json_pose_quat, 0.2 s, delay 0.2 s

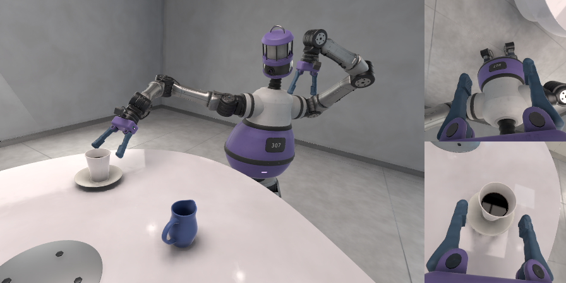R 375 -791 102, 57 -52 -64, -67 -74 1, 100. L 307 -23 322, 0 0 -100, 0 -100 0, 100. Camera 1185 -673 469, -88 28 -37, 26 96 10
{"right": {"position": [0.375, -0.791, 0.102], "rotation": [0.156, 0.845, -0.325, 0.394], "gripper": 0.100}, "left": {"position": [0.307, -0.023, 0.322], "rotation": [0.000, 1.000, 0.001, 0.000], "gripper": 0.100}}

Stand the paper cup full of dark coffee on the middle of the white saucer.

{"right": {"position": [0.342, -0.760, 0.160], "rotation": [0.154, 0.846, -0.325, 0.393]}, "left": {"position": [0.307, -0.022, 0.322]}}
